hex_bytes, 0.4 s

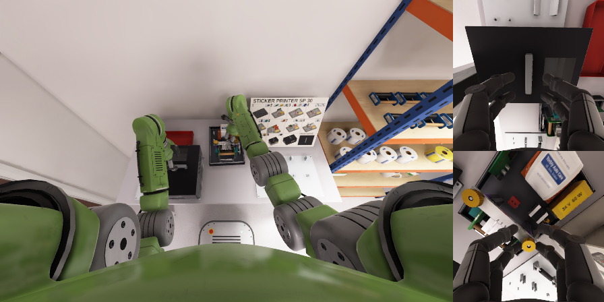R 44 710 486, 0 100 0, 65 0 76, 31, tips 18 -24 146, 18 23 146, -18 19 148, -18 -19 150. L -253 643 312, 0 100 0, 0 0 100, 46, tips 18 31 147, 18 -31 146, -18 -31 147, -18 31 146. Base. Head 0 60. Camera 826, 0 87 50, 100 0 0

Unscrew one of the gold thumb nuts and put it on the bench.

7FD81D7FB81580B95CB948007F380180080E7FF8008207FF8007D67FD8037FB7FF800800800A17800800800800800800800800800800800800800800800800800
